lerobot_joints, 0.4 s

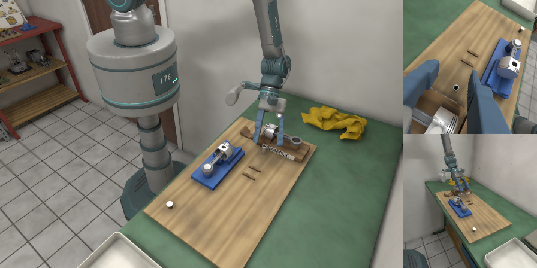R joints -11 64 99 -70 42 -27, 583 -50 87, 12 -62 -78, -98 -20 1, 59. Torso joints 360. Camera 802 -681 675, -44 62 -65, 83 55 -4
{"j1.pos": -11.3, "j2.pos": 64.0, "j3.pos": 98.9, "j4.pos": -70.0, "j5.pos": 42.3, "j6.pos": -26.8, "grip.pos": 66, "t1.pos": 359.7}

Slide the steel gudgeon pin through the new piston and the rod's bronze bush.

{"j1.pos": -11.7, "j2.pos": 64.8, "j3.pos": 101.0, "j4.pos": -79.9, "j5.pos": 39.1, "j6.pos": -23.3, "grip.pos": 66, "t1.pos": 359.6}
